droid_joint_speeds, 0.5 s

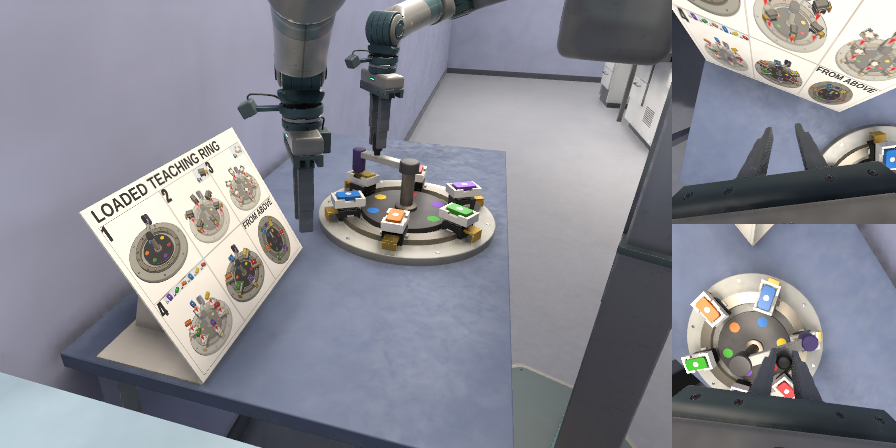R joints 74 9 -99 99 -108 82 -147, 502 63 185, 1 0 -100, 87 -50 1, 26. L joints 88 79 -124 121 -111 60 -84, 399 468 166, 0 0 -100, 75 -66 0, 41. Torso joints 931. Base. Camera -90 1040 546, 52 -72 -46, -80 -60 1

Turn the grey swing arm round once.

[-0.27, 0.31, 0.17, 0.55, -0.24, 0.29, 2.05, 0.82, 0.00, 0.00, 0.00, -0.01, 0.01, -0.01, -0.02, 0.68, 0.001, 0.000, 0.000, 0.000]
